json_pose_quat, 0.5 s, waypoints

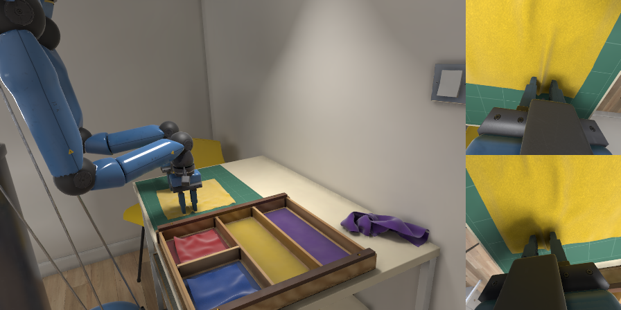R 420 -82 806, 0 0 -100, 100 -5 0, 27. L 429 123 806, 0 0 -100, -100 4 0, 28. Base. Camera 195 -1021 1286, 37 88 -31, 91 -41 -7
{"right": {"position": [0.420, -0.082, 0.806], "rotation": [0.001, 0.724, 0.690, 0.000], "gripper": 0.027}, "left": {"position": [0.429, 0.123, 0.806], "rotation": [0.001, -0.691, 0.723, 0.001], "gripper": 0.028}, "base": [0.000, 0.000, 0.000]}

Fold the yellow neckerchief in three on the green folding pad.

{"right": {"position": [0.420, -0.083, 0.803], "rotation": [-0.002, 0.724, 0.690, 0.002], "gripper": 0.021}, "left": {"position": [0.429, 0.123, 0.803], "rotation": [0.000, -0.694, 0.720, 0.001], "gripper": 0.022}}
